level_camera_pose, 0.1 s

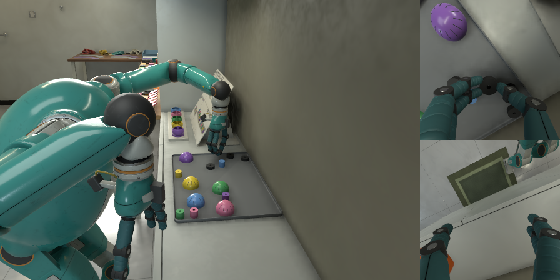R -111 375 416, 0 100 0, 23 0 97, 126, tips 0 -75 146, 12 74 147, -12 74 147. L 44 495 1097, 0 100 0, 57 0 82, 22, tips 0 19 145, 12 -20 146, -12 -20 146. Base. Camera 543, 1 38 92, 100 -2 0
R472594354500600500523500597126t500500500i500500500m500500500 L511624524500600500557500582022t500500500i500500500m500500500 B500500500

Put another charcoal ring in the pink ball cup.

L511621525500600500557500582007t500491497i500505498m500508498
